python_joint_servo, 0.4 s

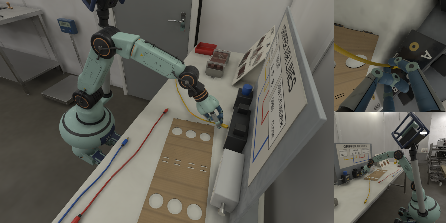R joints -5 14 84 -8 30 10, 681 37 63, 63 -1 -78, 78 1 63, 16, tips 0 28 101, 10 -2 145, -10 -3 145. Torso joints 36. Base. Camera 678 -542 618, -29 68 -67, 92 39 1
arm.servo_j([-0.082, 0.239, 1.466, -0.146, 0.519, 0.170])
arm.gripper.move(0.016)
arm.move_thumb(0.000, 0.028, 0.101)
arm.move_index(0.010, -0.002, 0.145)
arm.move_middle(-0.010, -0.003, 0.145)
torso.move(0.036)
base.move(0.000, 0.000, 0.000)

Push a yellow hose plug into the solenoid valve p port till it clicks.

arm.servo_j([-0.080, 0.270, 1.414, -0.137, 0.532, 0.160])
arm.gripper.move(0.012)
arm.move_index(-0.006, 0.005, 0.141)
arm.move_middle(0.001, 0.008, 0.142)
